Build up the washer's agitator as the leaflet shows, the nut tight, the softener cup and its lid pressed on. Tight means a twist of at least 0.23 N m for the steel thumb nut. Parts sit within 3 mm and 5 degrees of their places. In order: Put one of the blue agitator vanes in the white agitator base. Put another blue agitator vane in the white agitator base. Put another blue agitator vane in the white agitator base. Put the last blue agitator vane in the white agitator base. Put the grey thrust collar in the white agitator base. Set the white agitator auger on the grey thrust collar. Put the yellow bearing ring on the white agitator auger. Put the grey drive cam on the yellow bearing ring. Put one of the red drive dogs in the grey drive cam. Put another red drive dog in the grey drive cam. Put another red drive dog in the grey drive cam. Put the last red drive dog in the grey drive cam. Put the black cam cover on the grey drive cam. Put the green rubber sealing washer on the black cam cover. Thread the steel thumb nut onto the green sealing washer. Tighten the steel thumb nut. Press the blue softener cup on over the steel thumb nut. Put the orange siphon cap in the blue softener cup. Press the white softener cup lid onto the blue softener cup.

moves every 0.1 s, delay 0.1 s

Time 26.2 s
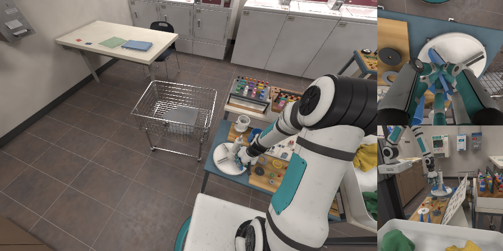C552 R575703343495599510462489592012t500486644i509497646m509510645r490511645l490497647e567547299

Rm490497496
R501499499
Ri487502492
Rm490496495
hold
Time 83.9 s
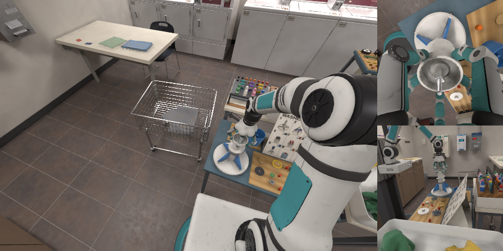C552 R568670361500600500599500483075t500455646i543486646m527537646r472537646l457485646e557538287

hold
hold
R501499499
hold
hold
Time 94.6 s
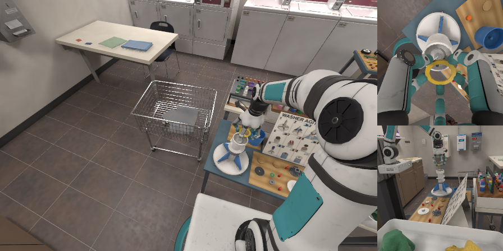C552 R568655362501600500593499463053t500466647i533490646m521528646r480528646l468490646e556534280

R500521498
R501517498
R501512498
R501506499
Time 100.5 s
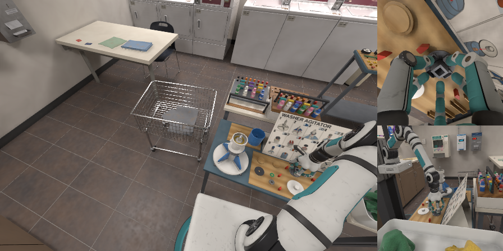C552 R664720338500600500590500456046t500469647i529490647m518525647r482525646l471490647e613579297

hold
hold
Rt500502500i498501500m498498500r500499500l501501500
Rt500505500i495502500m496495500r503496500l505502500
Rt500508500i492503500m495493500r505493500l508503500
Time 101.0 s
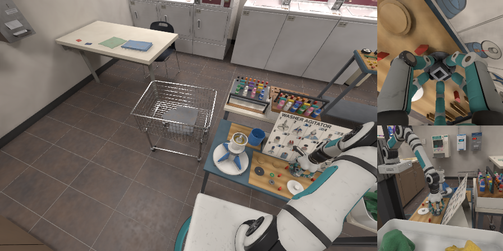C552 R664721338500600500590500456044t500470647i528491647m518524647r482525646l471491647e614580297

Rt500510500i490503500m494491500r506491500l510503500
Rt500511500i489503500m493491500r507491500l511503500
Rt500505500i494502500m496495500r503496500l505502500
Rt500502499i498501499m498497499r502498499l502501499
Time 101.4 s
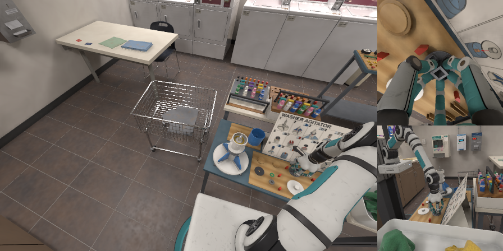C552 R665721338500600500590500456025t500479648i519494648m512516648r488518648l481494648e614580297

Rt500506496i493502495m495493495r505492495l508502495
Rt500511494i487504492m492488492r508487492l514504492
Rt500513493i484505491m491486490r509486491l516505491
hold
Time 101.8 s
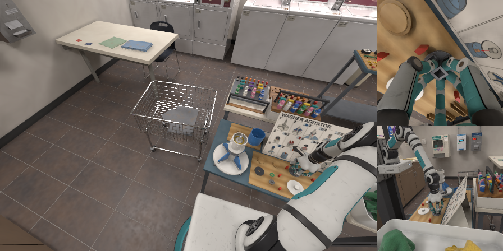C552 R664721338500600500590500456023t500480647i518494646m510515647r489516647l482494647e614580297

R499497500t500512494i486504492m493487492r507487492
R499488499m494487492
R498477499
R491467501
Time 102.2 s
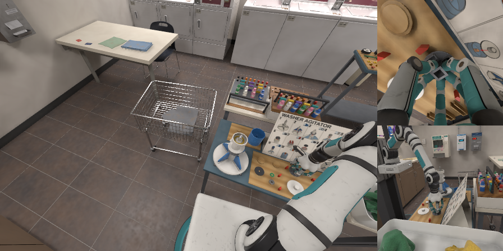C552 R664719338500600500590500456022t500480647i518495646m509515646r490516646l482494647e613578297

R482461503
R471459504499499500500m495486493r505487493
R463460504
R459462506
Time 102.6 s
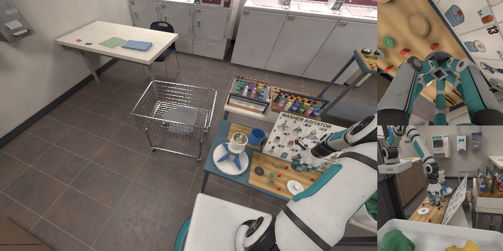C552 R655701340501600500590500457022t500480647i518495646m510515646r490516646l482494647e601561293

R458464507
R459465507500499501500
R461464507
R463462508i486503492m496486493r504486493
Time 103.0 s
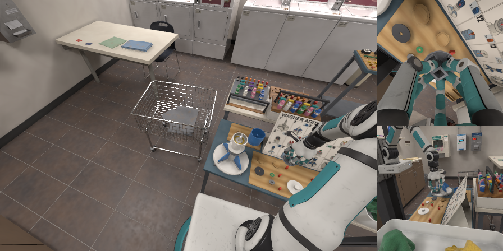C552 R637685343501600500591500458022t500480647i518495646m510515646r490516646l482494647e587548289

R463461509
R463460510
R463460511
R462462511500499501500
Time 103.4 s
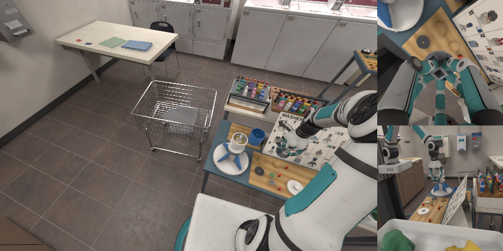C552 R620667347501600500591500458022t500480647i518494646m510515646r489516646l482494647e574539282

R460465511
R456470512m497486493r503486493l516505491
R454475513
R453481513
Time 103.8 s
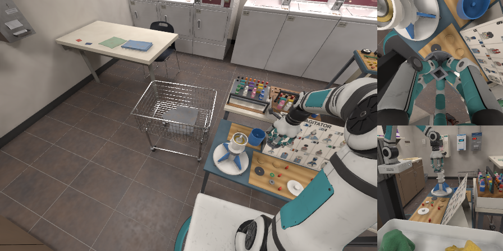C552 R604654352500600500591500459022t500480647i518494646m510515646r489516646l482494647e566535277

R452486512
R451491511
R453494511t500513493m498486494
R460498509500499501500
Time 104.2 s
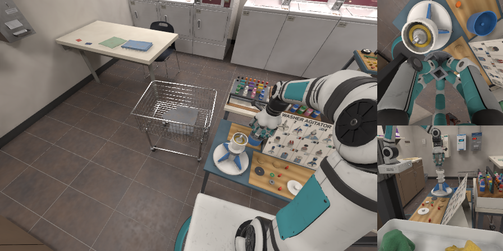C552 R582648358500600500591500459022t500480647i518494646m510515646r489516646l482494647e559533274

R470502506
R483507503
R495512501m499486494r502487494
R500514499
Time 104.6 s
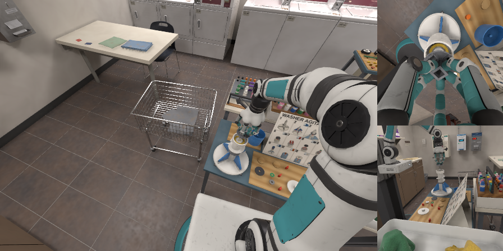C552 R569649361500600500591500459022t500480647i518494646m510515646r489516646l482494647e556533276

R501514498
R501513498501500500500
R501511498
R501506499
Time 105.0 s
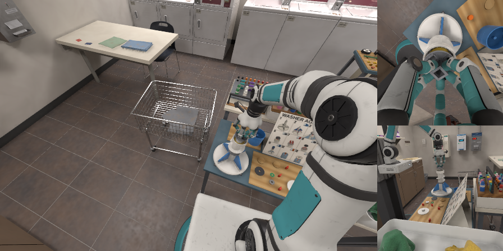C552 R568656361500600500591500459022t500480647i518494646m510515646r489516646l482494647e556534279

R501502499
hold
Ri485502492m499486494r501487494l516505490
hold
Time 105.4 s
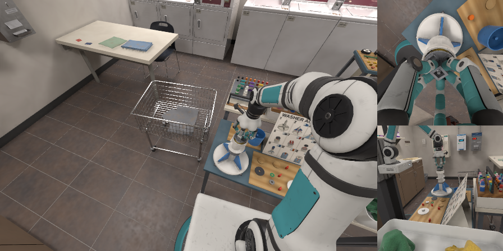C552 R568658361500600500591500459022t500480647i518494646m510515646r489516646l482494647e556535280

hold
hold
R502498498
hold
